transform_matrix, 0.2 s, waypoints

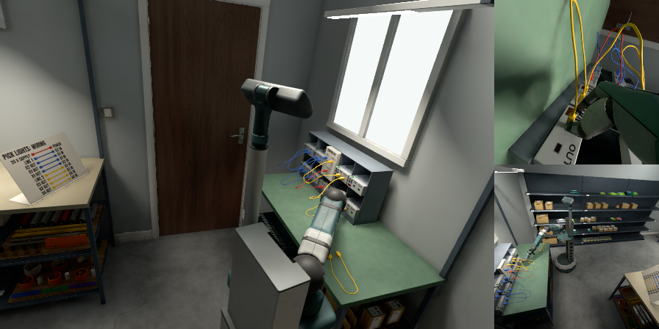R 752 464 75, 88 -8 -46, 7 100 -2, 5, tips 16 32 125, 16 58 126, 7 45 62. Base. Camera -440 -445 918, 45 79 -41, 89 -45 10
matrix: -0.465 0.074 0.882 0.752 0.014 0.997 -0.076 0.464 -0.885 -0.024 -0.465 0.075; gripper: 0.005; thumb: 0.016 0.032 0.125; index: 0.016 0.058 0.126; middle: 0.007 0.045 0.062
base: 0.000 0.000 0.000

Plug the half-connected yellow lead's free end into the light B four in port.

matrix: -0.466 0.070 0.882 0.754 0.013 0.997 -0.072 0.466 -0.885 -0.022 -0.466 0.074; gripper: 0.000; thumb: 0.017 0.042 0.122; index: 0.018 0.049 0.123
